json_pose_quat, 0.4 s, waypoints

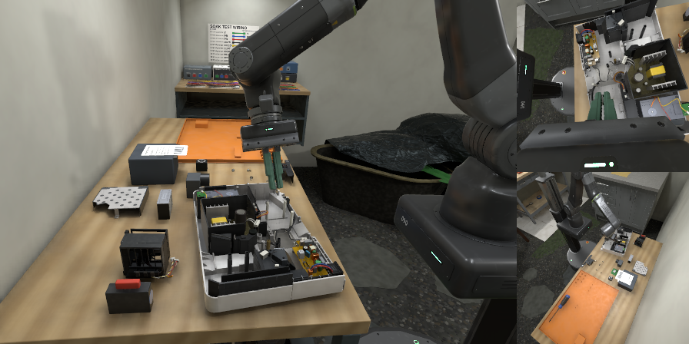R 486 -38 102, -17 44 -88, 99 9 -14, 4. Camera 566 523 379, -7 -91 -41, -100 6 5
{"arm": {"position": [0.486, -0.038, 0.102], "rotation": [0.217, -0.667, -0.705, -0.105], "gripper": 0.004}}

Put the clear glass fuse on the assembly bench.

{"arm": {"position": [0.536, -0.147, 0.086], "rotation": [0.169, -0.674, -0.700, -0.163], "gripper": 0.006}}
